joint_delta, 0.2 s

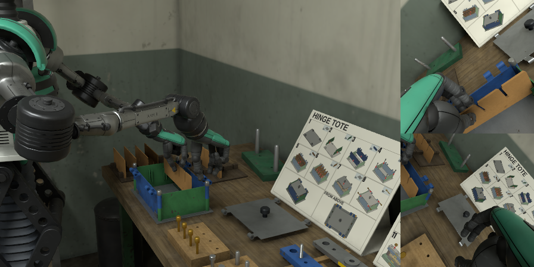R joints 52 69 -62 111 74 -50 3, 467 -227 202, 0 0 -100, 80 60 0, 31, tips 15 24 124, 24 70 125, 6 70 125, -10 40 66, -22 39 60. L joints 42 32 -73 110 8 -88 82, 440 62 106, 7 3 -100, -98 -20 -8, 0, tips 15 -41 124, 24 -54 125, 6 -54 125, -10 -43 56, -22 -42 51. Torso joints 419. Base. Camera 208 -1320 664, 21 93 -31, 98 -22 0

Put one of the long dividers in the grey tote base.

R500500500500500500500501t500500500i500500500m500500500r500500500l500500500 L485497486474477530515500t501484494i498508497m500507496r500501500l501500500
